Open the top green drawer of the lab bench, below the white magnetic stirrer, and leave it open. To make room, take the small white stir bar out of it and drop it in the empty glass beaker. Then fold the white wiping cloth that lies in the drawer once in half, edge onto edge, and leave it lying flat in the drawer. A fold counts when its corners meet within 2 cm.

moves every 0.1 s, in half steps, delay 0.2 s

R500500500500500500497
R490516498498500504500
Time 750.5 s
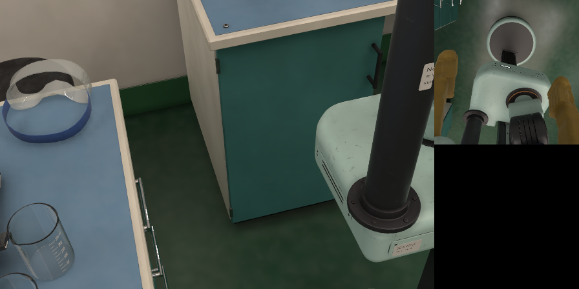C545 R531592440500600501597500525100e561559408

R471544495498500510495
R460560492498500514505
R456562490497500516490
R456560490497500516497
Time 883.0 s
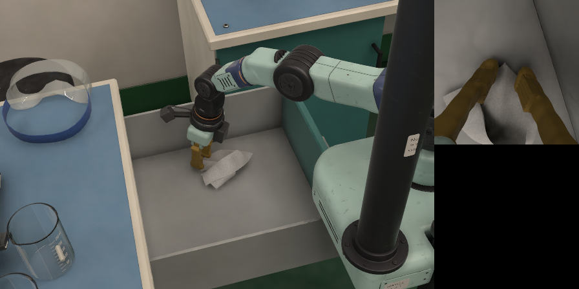C545 R475718460480598508540500592021e524638429

hold
R500504500
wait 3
R500506500
hold
hold
R500504500
hold
hold
R500506500
hold
hold
R502504501
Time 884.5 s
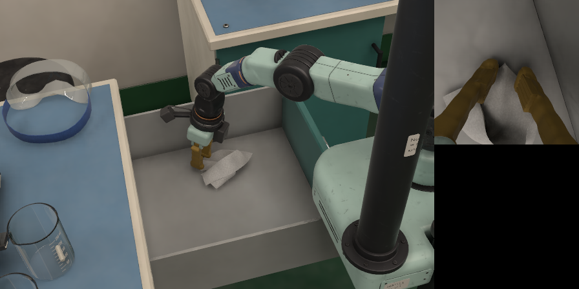C545 R475718460480598508540500592021e524638429

hold
hold
R500506500
hold
R500504500
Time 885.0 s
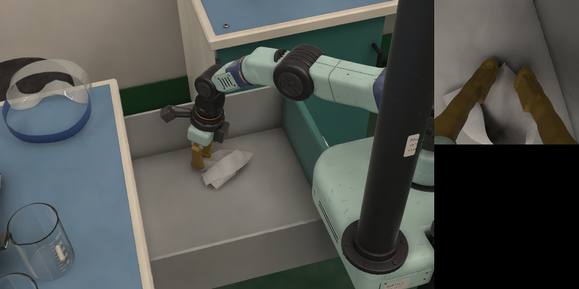C545 R475718460480598508540500592021e524638429

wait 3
R500506500
hold
hold
R500504500
hold
hold
R500506500
hold
R500504500
hold
hold
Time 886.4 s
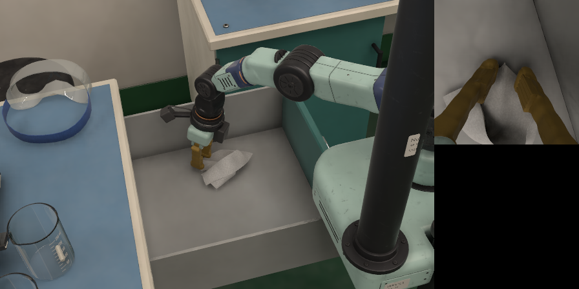C545 R475718460480598508540500592021e524638429

R500506500
hold
R500504500
hold
hold
R500506500
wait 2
R500504500
hold
R500506500500500500495
hold
R500504500
hold
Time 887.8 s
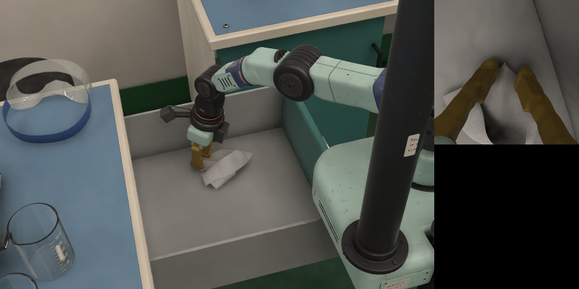C545 R475718460480598508540500592021e524638429

hold
R502504501
hold
R499506502
hold
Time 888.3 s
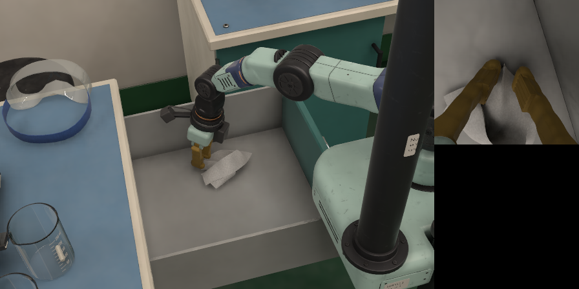C545 R475718460480598508540500592016e524638429

R500504500
hold
hold
R500506500
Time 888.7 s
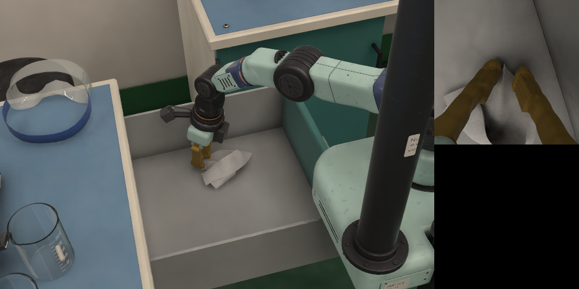C545 R475718460480598508540500592016e524638429

hold
hold
R500504500
hold
hold
R502506501
hold
hold
R500504500
hold
hold
R500506500
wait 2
R500504500
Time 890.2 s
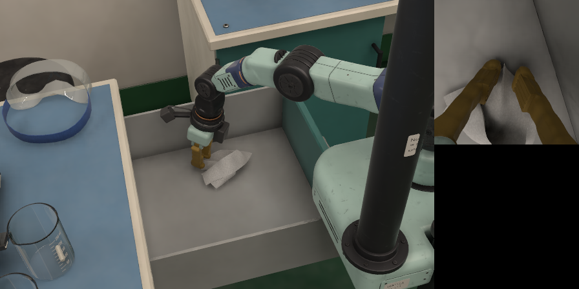C545 R475718460480598508540500592016e524638429

hold
hold
R500506500
hold
hold
R500504500
hold
hold
R500506500
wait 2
R500504500
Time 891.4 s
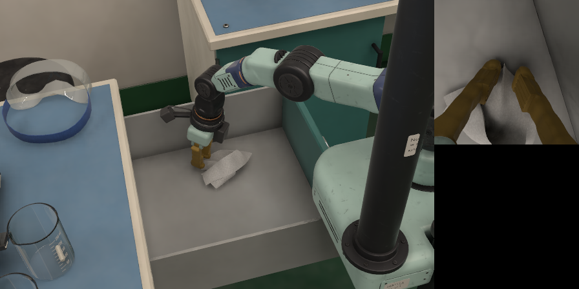C545 R475718460480598508540500592016e524638429

hold
hold
R500506500
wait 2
R502504501
hold
R500506500
hold
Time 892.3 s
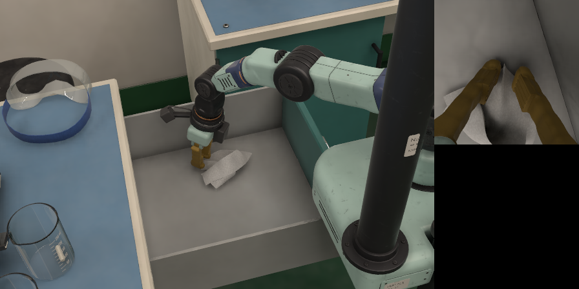C545 R475718460480598508540500592016e524638429

R500504500
R500504500500500500495
hold
R500506500
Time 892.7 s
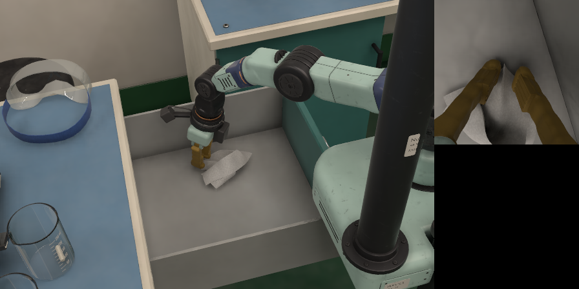C545 R475718460480598508540500592016e524638429

hold
R500504500
hold
hold
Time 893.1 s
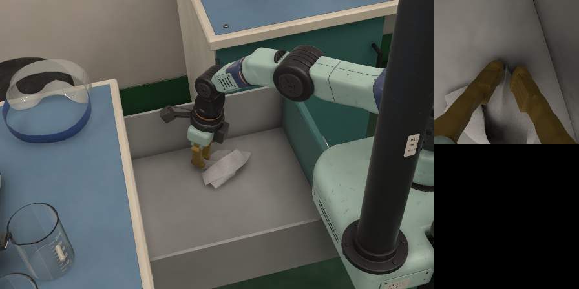C545 R475718460480598508540500592011e524638429

hold
hold
R502506501
hold
hold
R500504500
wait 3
R500506500
hold
hold
R500504500
hold
hold
R500506500
